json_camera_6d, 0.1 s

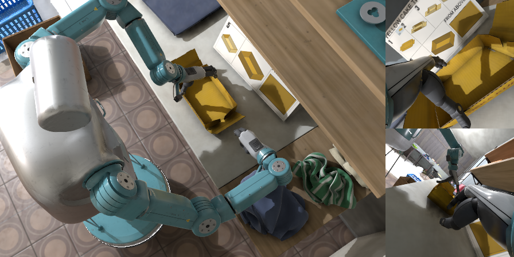R 166 37 1366, -22 -8 97, -49 -85 -19, 17, tips 15 24 124, 15 69 125, 6 43 74. L 20 -163 1461, 11 33 94, -85 53 -9, 96, tips 15 32 109, 24 -120 113, 5 -129 117. Base. Camera 2155, -5 -35 -93
{"right": {"position": [0.166, 0.037, 1.366], "rotation": [-0.843, 0.517, -0.148, -0.490, -0.852, -0.186], "gripper": 0.017, "thumb": [0.015, 0.024, 0.124], "index": [0.015, 0.069, 0.125], "middle": [0.006, 0.043, 0.074]}, "left": {"position": [0.020, -0.163, 1.461], "rotation": [0.522, 0.785, -0.334, -0.846, 0.526, -0.086], "gripper": 0.096, "thumb": [0.015, 0.032, 0.109], "index": [0.024, -0.120, 0.113], "middle": [0.005, -0.129, 0.117]}, "base": [0.000, 0.000, 0.000]}

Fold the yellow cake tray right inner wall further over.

{"right": {"position": [0.146, 0.006, 1.374], "rotation": [-0.842, 0.518, -0.149, -0.491, -0.851, -0.184], "gripper": 0.012, "thumb": [0.015, 0.028, 0.124], "index": [0.015, 0.065, 0.125], "middle": [0.006, 0.044, 0.074]}, "left": {"position": [0.013, -0.160, 1.474], "rotation": [0.540, 0.778, -0.323, -0.840, 0.520, -0.152], "gripper": 0.096, "thumb": [0.015, 0.031, 0.110], "index": [0.021, -0.122, 0.112], "middle": [0.005, -0.104, 0.126]}, "base": [0.000, 0.000, 0.000]}
